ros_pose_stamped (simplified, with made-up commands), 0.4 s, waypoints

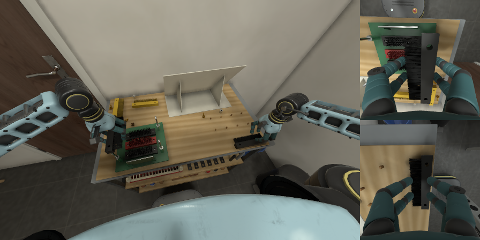R 330 -456 78, 0 0 -100, -100 0 0, 27, tips 18 -21 131, 19 21 131, -19 21 131, -19 -21 131. L 404 198 176, 1 -2 -100, -3 100 -2, 50, tips 19 33 131, 19 -33 131, -19 -33 131, -19 33 131. Base. Head -11 54. Camera 124 -15 609, 57 -12 -81, -20 -98 0
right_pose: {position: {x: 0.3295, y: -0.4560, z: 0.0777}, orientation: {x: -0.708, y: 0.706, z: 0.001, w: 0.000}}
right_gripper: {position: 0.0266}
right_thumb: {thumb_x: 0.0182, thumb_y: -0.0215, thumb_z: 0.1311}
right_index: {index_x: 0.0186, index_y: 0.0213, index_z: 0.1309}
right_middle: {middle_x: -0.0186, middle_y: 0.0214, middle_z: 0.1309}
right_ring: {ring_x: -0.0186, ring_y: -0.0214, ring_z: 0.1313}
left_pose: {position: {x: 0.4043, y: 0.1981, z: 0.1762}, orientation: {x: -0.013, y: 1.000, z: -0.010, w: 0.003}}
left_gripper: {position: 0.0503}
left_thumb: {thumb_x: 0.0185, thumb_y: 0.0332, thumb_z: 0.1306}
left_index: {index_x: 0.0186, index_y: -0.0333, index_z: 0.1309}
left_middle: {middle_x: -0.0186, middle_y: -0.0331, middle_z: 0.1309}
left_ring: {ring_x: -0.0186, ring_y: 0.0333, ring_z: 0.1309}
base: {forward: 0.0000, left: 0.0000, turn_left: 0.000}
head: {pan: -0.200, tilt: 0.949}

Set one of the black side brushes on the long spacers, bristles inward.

right_pose: {position: {x: 0.3295, y: -0.4560, z: 0.0776}, orientation: {x: -0.708, y: 0.706, z: 0.001, w: 0.001}}
right_gripper: {position: 0.0271}
right_thumb: {thumb_x: 0.0182, thumb_y: -0.0222, thumb_z: 0.1312}
right_index: {index_x: 0.0186, index_y: 0.0215, index_z: 0.1310}
right_middle: {middle_x: -0.0186, middle_y: 0.0217, middle_z: 0.1310}
right_ring: {ring_x: -0.0186, ring_y: -0.0213, ring_z: 0.1313}
left_pose: {position: {x: 0.4037, y: 0.2101, z: 0.1754}, orientation: {x: -0.013, y: 1.000, z: -0.004, w: 0.008}}
left_gripper: {position: 0.0357}
left_thumb: {thumb_x: 0.0185, thumb_y: 0.0201, thumb_z: 0.1286}
left_index: {index_x: 0.0186, index_y: -0.0114, index_z: 0.1261}
left_middle: {middle_x: -0.0186, middle_y: -0.0103, middle_z: 0.1249}
left_ring: {ring_x: -0.0186, ring_y: 0.0112, ring_z: 0.1261}
base: {forward: 0.0000, left: -0.0001, turn_left: 0.000}
